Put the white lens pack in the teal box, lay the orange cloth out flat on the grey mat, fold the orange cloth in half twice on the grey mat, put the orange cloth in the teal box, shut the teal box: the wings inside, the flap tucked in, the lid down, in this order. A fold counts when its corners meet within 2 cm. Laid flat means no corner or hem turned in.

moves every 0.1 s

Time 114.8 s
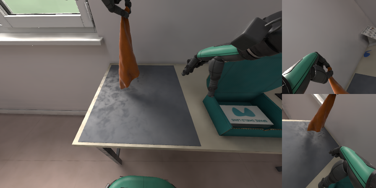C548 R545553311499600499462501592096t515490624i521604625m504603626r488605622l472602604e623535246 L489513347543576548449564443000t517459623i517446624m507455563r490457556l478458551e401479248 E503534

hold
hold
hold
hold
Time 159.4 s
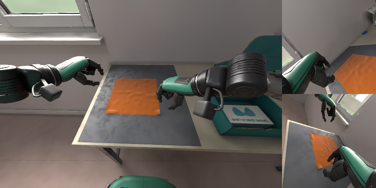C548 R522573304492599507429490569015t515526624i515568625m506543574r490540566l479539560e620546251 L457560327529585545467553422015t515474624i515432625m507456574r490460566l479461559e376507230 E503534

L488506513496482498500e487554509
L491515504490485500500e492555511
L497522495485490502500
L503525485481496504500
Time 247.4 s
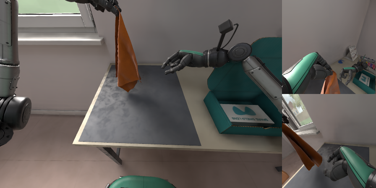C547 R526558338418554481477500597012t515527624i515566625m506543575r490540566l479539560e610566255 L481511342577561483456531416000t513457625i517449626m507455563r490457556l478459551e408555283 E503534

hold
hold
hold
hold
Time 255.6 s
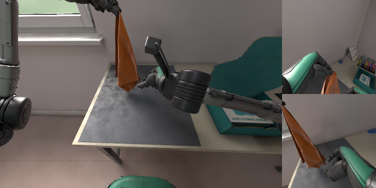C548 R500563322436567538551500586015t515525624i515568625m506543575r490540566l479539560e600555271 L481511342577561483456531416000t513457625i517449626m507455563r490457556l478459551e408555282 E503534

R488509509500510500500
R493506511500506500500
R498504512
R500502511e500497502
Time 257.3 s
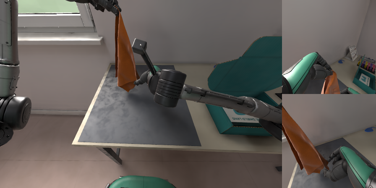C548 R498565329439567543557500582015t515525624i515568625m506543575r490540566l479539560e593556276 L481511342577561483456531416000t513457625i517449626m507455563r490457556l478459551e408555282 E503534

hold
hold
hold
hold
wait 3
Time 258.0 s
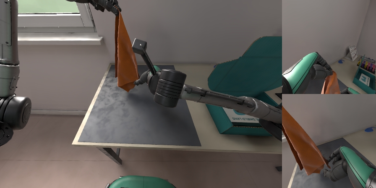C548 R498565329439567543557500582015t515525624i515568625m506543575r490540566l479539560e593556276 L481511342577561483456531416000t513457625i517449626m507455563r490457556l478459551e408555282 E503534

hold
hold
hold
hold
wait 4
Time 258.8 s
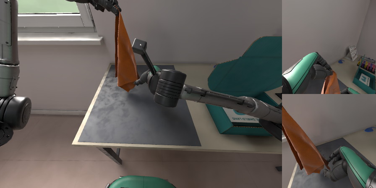C548 R498565329439567543557500582015t515525624i515568625m506543575r490540566l479539560e593556276 L481511342577561483456531416000t513457625i517449626m507455563r490457556l478459551e408555282 E503534

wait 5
Rt500503500i500497500
Rt500505500i500495500
Rt500505500
Rt500505500i500495500
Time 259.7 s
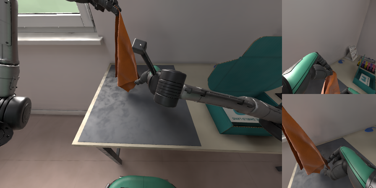C548 R498565329439567543557500582008t515530624i515564625m506543575r490540566l479539560e593556276 L481511342577561483456531416000t513457625i517449626m507455563r490457556l478459551e408555282 E503534

Rt500504500i500495500
Rt500504500i500495500
Rt500504500i501495500
Rt500504500i501495500
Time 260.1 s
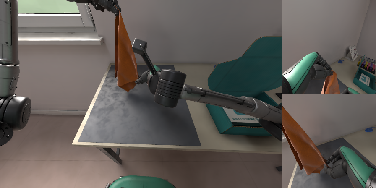C548 R498565329439567543557500582001t515535624i516558626m506543575r490540566l479539560e593556276 L481511342577561483456531416000t513457625i517449626m507455563r490457556l478459551e408555282 E503534

Rt500504500i501495500
Rt500504500i501495500
Rt500504500i501495500
Rt500504500i501495499
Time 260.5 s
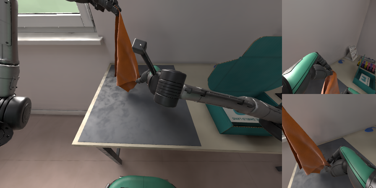C548 R498565329439567543557500582000t515538625i517554626m506543575r490540566l479539560e593556276 L481511342577561483456531416000t513457625i517449626m507455563r490457556l478459551e408555282 E503534

Rt500505500i501494499
Rt500507499i500494498
Rt500508499
Rt500509497i500492497m500500499
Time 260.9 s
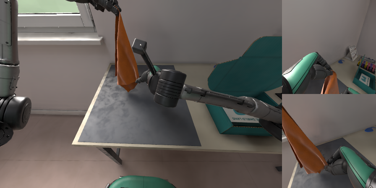C548 R498565329439567543557500582000t515538626i516552626m506543575r490540566l479539560e593556276 L481511342577561483456531416000t513457625i517449626m507455563r490457556l478459551e408555282 E503534

Rt502519493i503483494m500500497r500500498l500500498
Rt503529488i505474488r500500497l501500497
Rt503532486i505472486m500500497
Rt503532486m500500497r500500497l501501497
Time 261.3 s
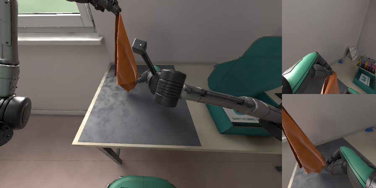C548 R498565329439567543557500582000t515538626i517551626m506543571r490540563l479539557e593556276 L481511342577561483456531416000t513457625i517449626m507455563r490457556l478459551e408555282 E503534

Ri505472486m500500497r500500497
Rm500500497l500500498
Rm500500497r500500497l500500498
Rm500500497l500500498
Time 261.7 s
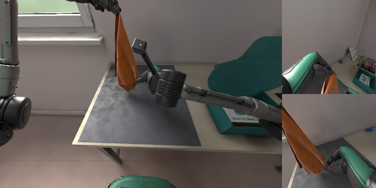C548 R498565329439567543557500582000t515538626i517551626m506543567r490540560l479540554e593556276 L481511342577561483456531416000t513457625i517449626m507455563r490457556l478459551e408555282 E503534

Rm500500497r500501497l500501498
Rm500500497l500501498
Rr500501498
Rm500501498l500501498
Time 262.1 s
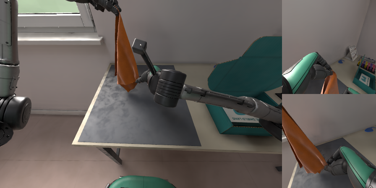C548 R498565329439567543557500582000t515538626i517551626m506543564r491541557l479541552e593556276 L481511342577561483456531416000t513457625i517449626m507455563r490457556l478459551e408555282 E503534

Rr499501499
Rm500501499r499501499
hold
Rr500501499
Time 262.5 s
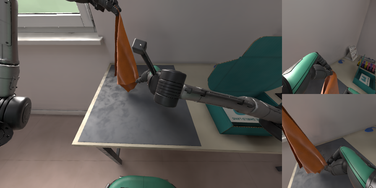C548 R498565329439567543557500582000t515538626i517551626m506545563r490542556l478541551e593556276 L481511342577561483456531416000t513457625i517449626m507455563r490457556l478459551e408555282 E503534

hold
Rr500501499
hold
hold
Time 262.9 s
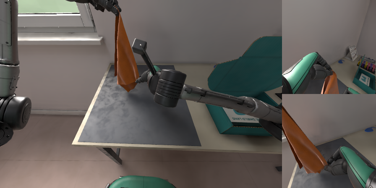C548 R498565329439567543557500582000t515538626i517551626m506545563r490543556l478541551e593556276 L481511342577561483456531416000t513457625i517449626m507455563r490457556l478459551e408555282 E503534

hold
hold
hold
hold
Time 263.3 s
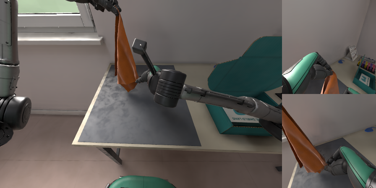C548 R498565329439567543557500582000t515538626i517551626m506545563r490543556l478541551e593556276 L481511342577561483456531416000t513457625i517449626m507455563r490457556l478459551e408555282 E503534

hold
hold
hold
hold
hold
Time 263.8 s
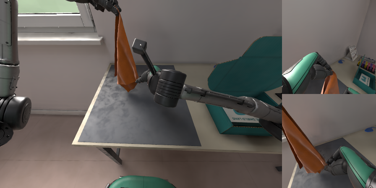C548 R498565329439567543557500582000t515538626i517551626m506545563r490543556l478541551e593556276 L481511342577561483456531416000t513457625i517449626m507455563r490457556l478459551e408555282 E503534

hold
hold
hold
hold
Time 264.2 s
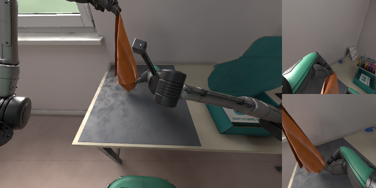C548 R498565329439567543557500582000t515538626i517551626m506545563r490543556l478541551e593556276 L481511342577561483456531416000t513457625i517449626m507455563r490457556l478459551e408555282 E503534

hold
hold
R503499502500499499500 L499500502
R507497505501497498500 L497500504500500501500
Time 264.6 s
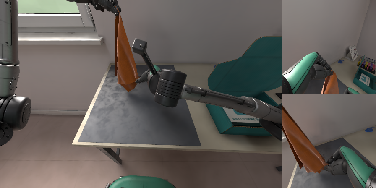C548 R498565329440568542557500582000t515538626i517551626m506545563r490543556l478541551e594556276 L481511343577561483456531416000t513457625i517449626m507455563r490457556l478459551e408555283 E503534

R510495509502495496500 L496500507
R512493512502494495500 L495500510500500501500
R514491516502492493500 L493502513501499502500
R516489519502491492500 L492504515501499502500
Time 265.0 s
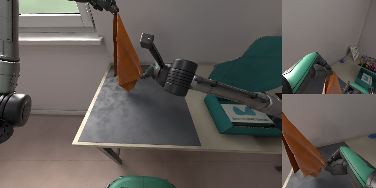C548 R503563334441571538549493587000t515538626i517551626m506545563r490543556l478541551e599552273 L479511347576563483456530415000t513457625i517449626m507455563r490457556l478459551e409553284 E503534

R517488519502490492500 L492504516500499502500
R517488519503490492500e514485493 L491504516500499502500
R515487519503491492500 L490503516501499502500
R513486520503491492500 L490504516
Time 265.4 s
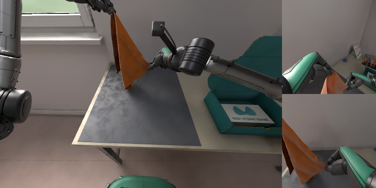C548 R510557342445577533534485593000t514538626i517551625m506545563r490543556l478541551e604546270 L475513354574565484456529415000t513457625i517449626m507455563r490457556l478459551e410550285 E503534

R512485520503490492500 L490504516501500502500
R511484519503490492500 L491505516500499502500
R510484519503491492500 L492505515500499502500
R508483520503491492500 L492507515501499502500
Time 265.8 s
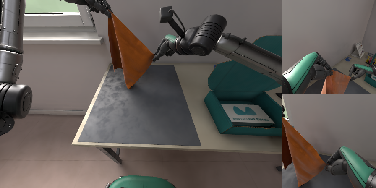C548 R515551351451582529518477596000t514538626i517551625m506545563r490543556l478541551e605542271 L470516361572567485456528415000t513457625i517448626m507455563r490457556l478459551e412547287 E503534

R506482520502491492500 L492507516501499502500
R506482520502491492500e494485506 L492507516500499502500
R505482520503491492500 L492507515500499502500
R503482521503491492500 L493506513501499502500
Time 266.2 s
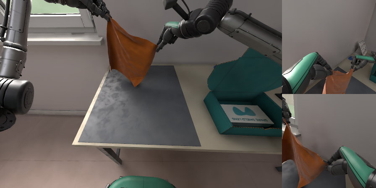C547 R518544360458587525501473596000t514538626i517551625m506545563r490543556l478541551e603536274 L467520369571569486456528415000t513457625i517448626m507455563r490457556l478459551e414544289 E503534

R501483521503491493500 L493507513
R501482521503491493500 L493506514500500502500
R499482520503492492500 L492506514500499502500
R497482520503492492500 L492506514501499502500
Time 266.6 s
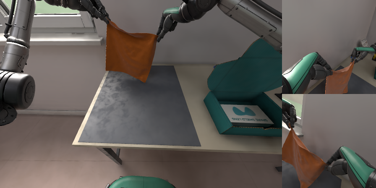C548 R519537370465591523484470594000t514538626i517551625m506545563r490543556l478541551e596532279 L464523375569571487456527414000t513457625i517448626m507455563r490457556l478459551e416541290 E503534

R496481519503491492500 L491506514501499502500
R495481518503492493500 L492507514501499502500
R495484516503493494500 L493506512
R495487514502494495500 L494505510500500502500
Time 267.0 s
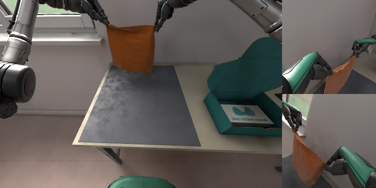C547 R517530378472593522469469590000t514538626i517551625m506545563r490543556l478541551e586526284 L460526381568573488456527414000t513457625i517448626m507455563r490457556l478459551e419536292 E503534

R496489510502495496500 L496504507
R497493506501497497500 L498502504
R499496503501499498500 L499501502501499501500
hold
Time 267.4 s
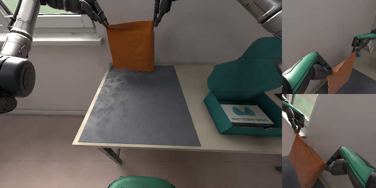C547 R515527381475594522463470588000t514538626i517551625m506545563r490543556l478541551e581523286 L459527383566574488456526414000t513457625i517448626m507455563r490457556l478459551e421532293 E503534

hold
hold
hold
R500500499
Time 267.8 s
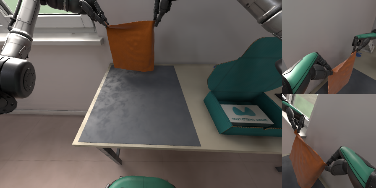C547 R515527381475594522463469588000t514538626i517551625m506545563r490543556l478541551e581523286 L459527383566574489456526414000t513457625i517448626m507455563r490457556l478459551e421533293 E503534

hold
hold
hold
hold
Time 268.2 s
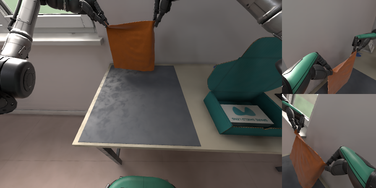C547 R515527381475594522463469588000t514538626i517551625m506545563r490543556l478541551e581524286 L459527383566574489456526414000t513457625i517448626m507455563r490457556l478459551e421533293 E503534

hold
L499498498
L498498497
hold
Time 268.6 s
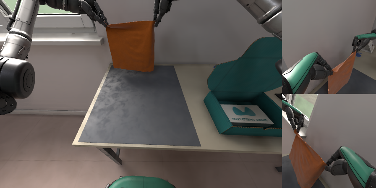C547 R515527381475594522463469588000t513538626i517551625m506545563r490543556l478541551e581524286 L458527383566574489456526414000t513457625i517448626m507455563r490457556l478459551e420533292 E503534

hold
hold
hold
hold
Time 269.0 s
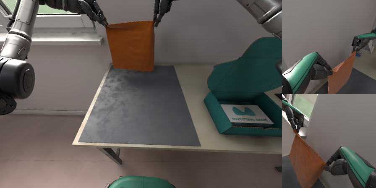C547 R515527381475594522463469588000t513538626i517551625m506545563r490543556l478541551e581524286 L458527382566574489456526414000t513457625i517448626m507455563r490457556l478459551e420533292 E503534

hold
hold
hold
hold
hold
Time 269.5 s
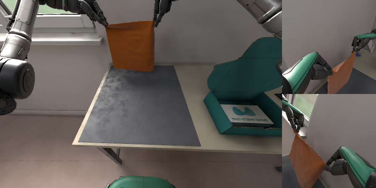C547 R515527381475594522463469588000t513538626i517551625m506545563r490543556l478541551e581524286 L458527382566574489456526414000t513457625i517448626m507455563r490457556l478459551e420533292 E503534

hold
hold
hold
hold
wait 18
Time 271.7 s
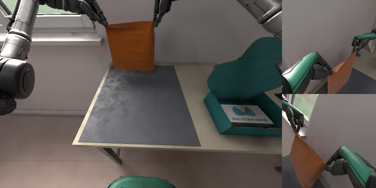C547 R515527381475594522463469588000t513538626i517550625m506545563r490543556l478541551e581524286 L458527382566574489456526414000t513457625i517448626m507455563r490457556l478459551e420533292 E503534

R501504499 L500503499
R502508497 L500507497
R502512496 L500511496
R501514494e511506496 L500514494499501499500
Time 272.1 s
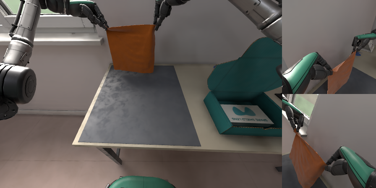C547 R516531380475594523463469588000t513538626i517550625m506545563r490543556l478541551e583526285 L458531381566574488456526414000t513457625i517448626m507455563r490457556l478459551e419537292 E503534

R501518491 L499517491
R501519489 L499520489
R500518486 L500518486
R500516483 L500516483e483523486
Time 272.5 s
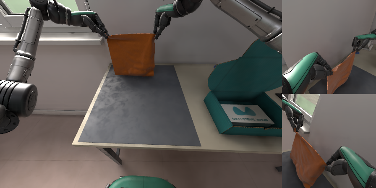C548 R516539374475594523463469588000t513538626i517550625m506545563r490543556l478541551e590529282 L458538376567574488456526414000t513457625i517448626m507455563r490457556l478459551e414547288 E503534

R499515481 L500515481
R499515481 L499515481
R499516481 L499515481
R499516481 L500515480
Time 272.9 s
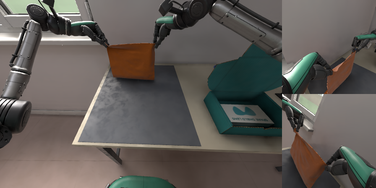C548 R516546366475594523464469588000t513538626i517550625m506545563r490543556l478541551e596534279 L458545368566574488456526414000t513457625i517448626m507455563r490457556l478459551e407556281 E503534

R499515481 L500515480
R499515482e512504491 L500515481
R499515483 L500516482500500501500
R500515483 L499516482501500502500
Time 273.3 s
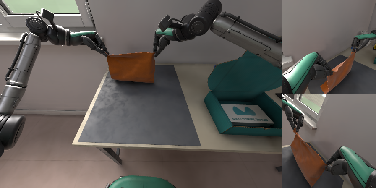C548 R516552358475594523463469588000t513538626i517550625m506545563r490543556l478541551e601536275 L458552359566575488456526414000t513457625i517448626m507455563r490457556l478459551e402563274 E503534

R500516482 L499516483
R499516481499500500500 L500516483500501501500
R498516482 L500517483500501501500
R498516483499500499500 L500517482501500501500
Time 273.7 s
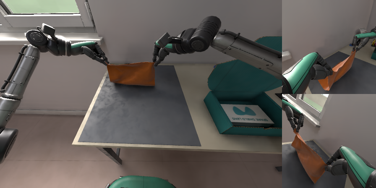C548 R515560351475594522464470588000t513538626i517550625m506545563r490543556l478541551e605539271 L458560352564576489455526415000t513457625i517448626m507455563r490457556l478459551e398568266 E503534

R499516482499499499500 L499517482501500501500
R500517481 L499516482501501501500
R500516482499500500500 L499516482500501502500
R500516482 L499516483
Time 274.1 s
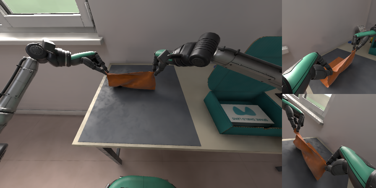C548 R515567343476595521463471588000t513538626i517550625m506545563r490543556l478541551e608542268 L457567344562577490454526415000t513457625i517448626m507455563r490457556l478459551e394572257 E503534

R500516481499500500500 L499516483500500501500
R499517481498500500500e507502492 L499516482501500501500
R499516481498500499500 L500516482502501502500
R499516482 L500517482502501503500
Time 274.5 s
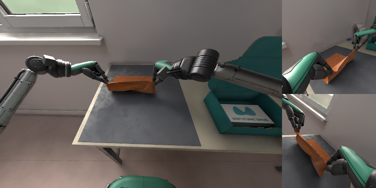C548 R515574334476595519463473589000t513538626i517550625m506545563r490543556l478541551e611544264 L457574337561579491453527416000t513457625i517448626m507455563r490457556l478459551e391574248 E503534

R500518482498500499500 L499517482502501504500e491498480
R500518483 L499516482501500504500
R500518483498500499500 L499515483502500504500
R499517483 L499516483502501504500
